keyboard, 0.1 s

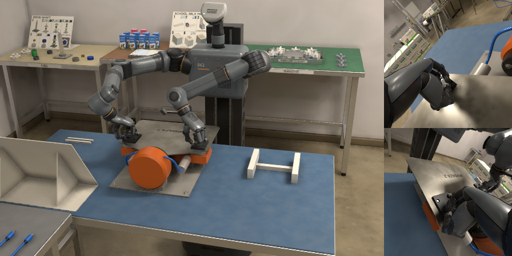R -315 870 1813, -1 100 2, 96 0 28, 4, tips 17 30 108, 25 57 110, 6 44 75, -13 40 66. L -16 869 1733, -1 100 -1, -78 0 63, 3, tips 17 -32 108, 25 -59 109, 6 -44 75, -13 -40 67. Base. Camera 990, -1 41 91, 100 3 0

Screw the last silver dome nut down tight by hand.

R> e1 x2 thumb 0 1 0 L> e1 x2 thumb 0 -2 -1 index 0 0 -2 middle 0 0 -1
